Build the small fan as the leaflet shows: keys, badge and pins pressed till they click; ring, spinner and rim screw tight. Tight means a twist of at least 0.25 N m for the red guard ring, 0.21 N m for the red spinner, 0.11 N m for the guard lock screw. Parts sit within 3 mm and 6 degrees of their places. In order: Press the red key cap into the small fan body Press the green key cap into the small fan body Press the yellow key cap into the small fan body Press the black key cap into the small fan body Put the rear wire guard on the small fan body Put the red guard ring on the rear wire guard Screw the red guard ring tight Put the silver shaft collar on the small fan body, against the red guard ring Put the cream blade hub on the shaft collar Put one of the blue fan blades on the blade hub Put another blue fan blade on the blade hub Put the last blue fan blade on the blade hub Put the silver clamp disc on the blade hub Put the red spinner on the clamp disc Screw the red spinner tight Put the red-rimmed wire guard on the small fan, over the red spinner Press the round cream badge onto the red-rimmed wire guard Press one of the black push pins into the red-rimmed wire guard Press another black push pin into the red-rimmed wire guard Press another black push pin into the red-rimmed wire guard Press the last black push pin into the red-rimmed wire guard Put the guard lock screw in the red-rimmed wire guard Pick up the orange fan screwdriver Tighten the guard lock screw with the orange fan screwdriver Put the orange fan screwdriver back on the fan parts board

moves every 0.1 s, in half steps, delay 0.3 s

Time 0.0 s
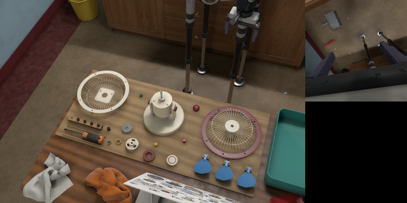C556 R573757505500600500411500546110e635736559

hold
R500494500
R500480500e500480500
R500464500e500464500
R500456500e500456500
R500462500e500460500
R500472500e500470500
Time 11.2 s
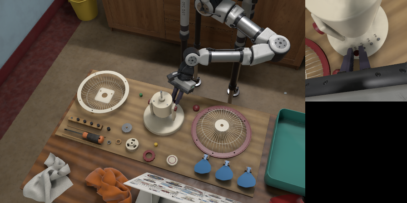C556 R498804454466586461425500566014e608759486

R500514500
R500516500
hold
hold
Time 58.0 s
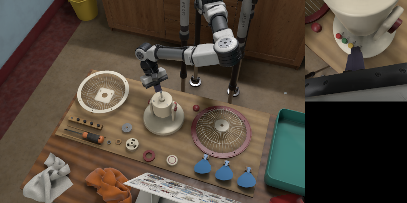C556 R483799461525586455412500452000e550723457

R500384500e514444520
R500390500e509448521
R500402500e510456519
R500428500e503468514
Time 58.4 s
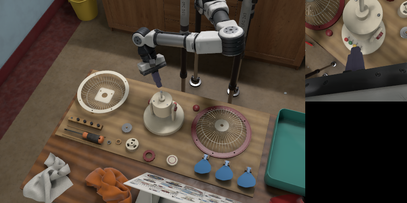C556 R483776462524586455412500452000e554710461

R501454498
R499478497
hold
hold
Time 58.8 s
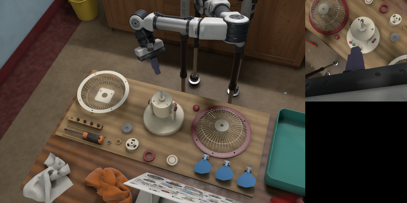C556 R483758462524586455412500452000e555703464

hold
B500499500
B501496500
B502491500
B504487500
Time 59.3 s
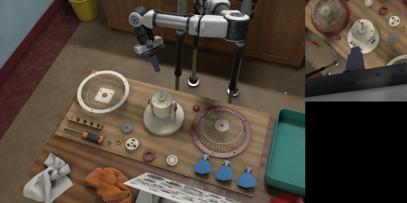C556 R483756462525586455412500452000e555703464

B505482500
B506478500
B506474500
B507470500
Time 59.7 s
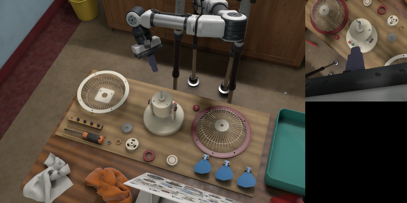C556 R479756463525586455412500452000e550703465

B508467501
B509464501
B510461500
B510459500
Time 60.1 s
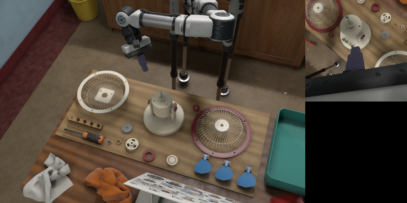C556 R467756464525586455412500452000e537703466

B511458500
B511457501
B511456501
B511455500
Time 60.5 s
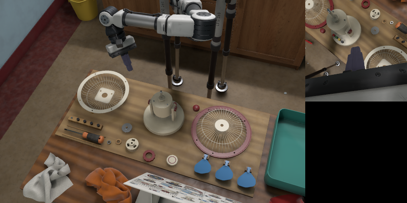C556 R450756466525586455412500452000e520703468

B511456500
B511457500
B511458501
B510459500
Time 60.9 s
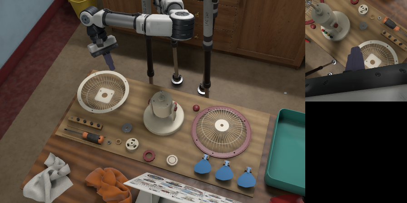C556 R428756469525586455413500452000e501703471

B510461500
B509464500
B508467501
B507471501
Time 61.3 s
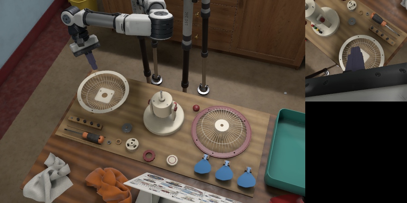C556 R412756471525586455413500452000e483703473

B507475500
B506479500
B504482500
B503486500
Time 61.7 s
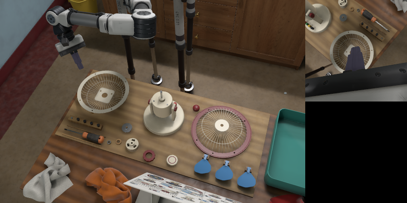C556 R399756472525586455413500451000e470703475

B502491500
hold
hold
hold
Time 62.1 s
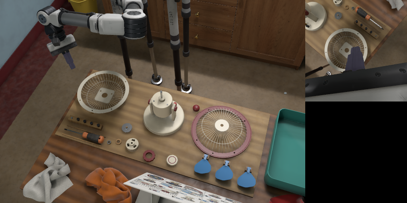C556 R391756473525586455413500451000e464703475

hold
hold
hold
hold
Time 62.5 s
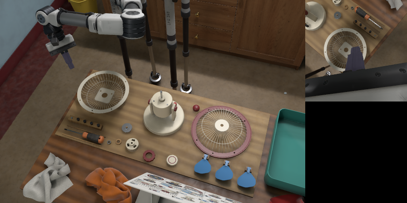C556 R391756473525586455413500451000e464703475

R498504499501510503524
R492512497500524504500
R487520495503544510500
R483528494506562513500
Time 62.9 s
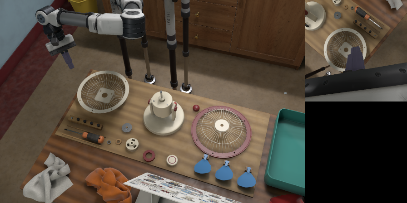C556 R391756473523586455411500454000e464703475

R482534496509574516500e585566501
R482538498509578516500e589578507
R480538501512580515500e586590510
R480538503515582512500e574598512
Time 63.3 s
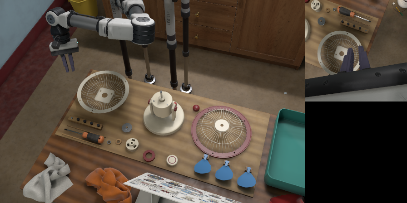C556 R388762472496589454400493493024e477713474

R482538504517582511500e557598514
R483538505518582509500e538592512
R487538506519580507500e516582508
R489538507518580504500e496570500
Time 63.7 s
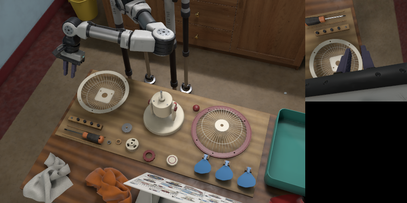C556 R383771473464591480419480555024e492733477

R492538505518580502500e479556492
R493536506520580499500
R496536505519580494500
R498536506518580492500
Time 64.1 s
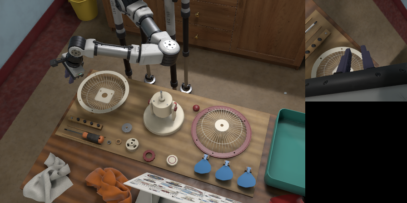C556 R381778474459590512456469584024e492748477

R502538505516580491500e422510474
R503536503517578489500e416494473
R504536500514578486500e410456471
R505536498511578483500e407420474
